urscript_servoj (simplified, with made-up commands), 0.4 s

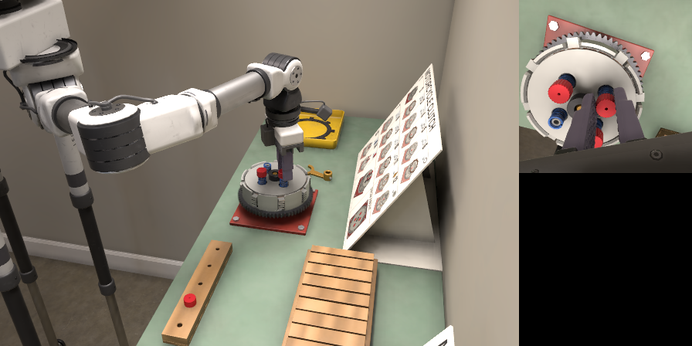R joints 46 99 -88 111 -82 87 35, 701 86 116, 3 2 -100, 51 -86 0, 20. Torso joints 643. Base. Camera 895 -813 685, -23 82 -53, 97 25 -3
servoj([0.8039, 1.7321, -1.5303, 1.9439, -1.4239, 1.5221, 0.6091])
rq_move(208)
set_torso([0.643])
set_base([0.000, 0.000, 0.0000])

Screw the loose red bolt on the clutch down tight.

servoj([0.8074, 1.8036, -1.5737, 1.9472, -1.3583, 1.4841, 1.5571])
rq_move(255)
set_torso([0.642])
set_base([0.000, 0.000, 0.0005])
